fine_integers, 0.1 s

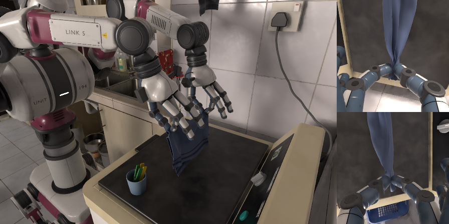R 701 22 177, 25 16 -95, 97 -4 24, 0, tips 0 -13 146, 23 78 145, 0 4 148, -23 77 145. L 700 207 146, 20 0 -98, -98 0 -20, 0, tips 0 9 144, 23 -77 145, 0 -8 146, -23 -78 145. Camera 988 -352 459, -55 70 -46, 80 60 -3
70136,2233,17671,21792,21363,4557,0,0,-1272,14593,2303,7764,14502,0,425,14782,-2303,7734,14504,69971,20668,14601,-21100,21128,-2135,0,0,947,14419,2303,-7723,14516,0,-787,14568,-2303,-7774,14489

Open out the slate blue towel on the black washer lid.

66663,2466,18555,22232,21850,3691,0,0,728,13593,2303,7783,14518,0,-2475,12982,-2303,7741,14498,66688,20878,15087,-21543,21585,-1177,0,0,-2006,12455,2303,-7776,14502,0,3469,11209,-2303,-7816,14486
